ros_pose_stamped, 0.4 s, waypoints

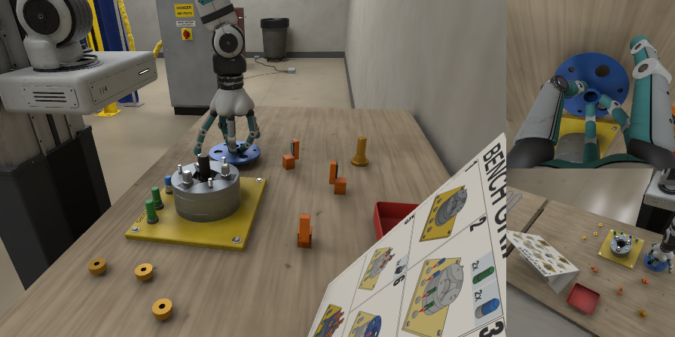R 410 81 43, -1 -1 -100, 72 -70 0, 26, tips 0 -21 145, 90 -30 145, 12 17 146, -12 17 146, -89 -29 145. Base. Camera 626 -696 392, -19 87 -46, 98 20 -4
pose: {position: {x: 0.4099, y: 0.0806, z: 0.0435}, orientation: {x: 0.921, y: 0.389, z: -0.005, w: 0.004}}
gripper: {position: 0.0264}
thumb: {thumb_x: 0.0000, thumb_y: -0.0211, thumb_z: 0.1455}
index: {index_x: 0.0899, index_y: -0.0297, index_z: 0.1449}
middle: {middle_x: 0.0125, middle_y: 0.0174, middle_z: 0.1460}
ring: {ring_x: -0.0125, ring_y: 0.0170, ring_z: 0.1458}
little: {little_x: -0.0888, little_y: -0.0290, little_z: 0.1450}
base: {forward: 0.0000, left: 0.0000, turn_left: 0.000}

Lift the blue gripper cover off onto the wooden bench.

pose: {position: {x: 0.4091, y: 0.0797, z: 0.0215}, orientation: {x: 0.924, y: 0.383, z: -0.002, w: 0.004}}
gripper: {position: 0.0119}
thumb: {thumb_x: 0.0000, thumb_y: 0.0019, thumb_z: 0.1314}
index: {index_x: 0.0898, index_y: -0.0297, index_z: 0.1449}
middle: {middle_x: 0.0003, middle_y: -0.0008, middle_z: 0.1338}
ring: {ring_x: -0.0003, ring_y: 0.0002, ring_z: 0.1338}
little: {little_x: -0.0896, little_y: -0.0291, little_z: 0.1448}
